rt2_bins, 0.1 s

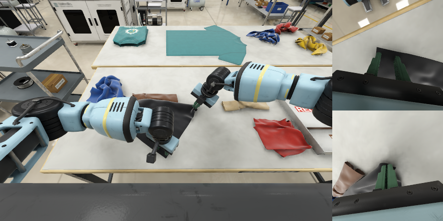R 592 -153 848, 17 22 -96, -57 -77 -27, 3. L 365 14 836, 0 0 -100, 57 82 1, 32. Base. Head 0 52. Camera 162 0 1359, 62 0 -79, 0 -100 0

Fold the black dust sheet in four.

0 128 128 128 128 128 128 242 128 128 127 128 128 128 180 128 128 128 128 128
